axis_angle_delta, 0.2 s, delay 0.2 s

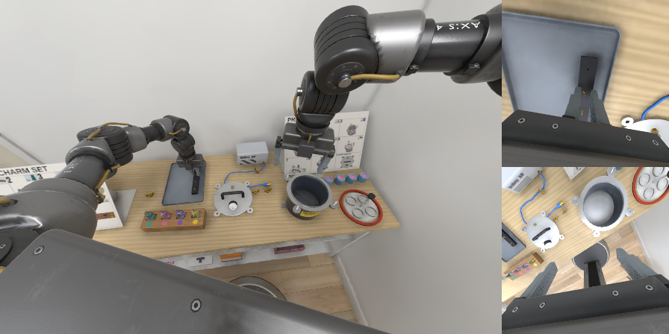R 456 -34 1134, 0 0 -100, 0 -100 0, 110. L 566 424 814, -1 0 -100, 26 -97 0, 17. Base. Camera 125 19 1493, 62 16 -77, 25 -97 0

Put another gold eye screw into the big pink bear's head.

right rotation: -0.15 -0.99 0.04 0.1
left position: 0.0 0.0 0.0; rotation: -0.98 -0.18 0.04 0.4; gripper: 0.0
base: 0.0 0.0 0.0
